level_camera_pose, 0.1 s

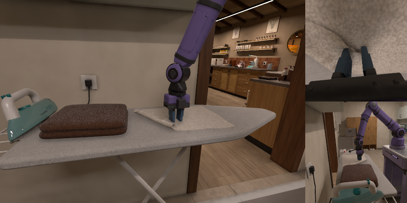R 100 244 594, 0 100 0, 95 0 31, 23. Camera 1144, 0 28 96, 100 -1 0
R525561398500600500595500531023

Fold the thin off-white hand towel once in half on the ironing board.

R525562398500600499595500531022
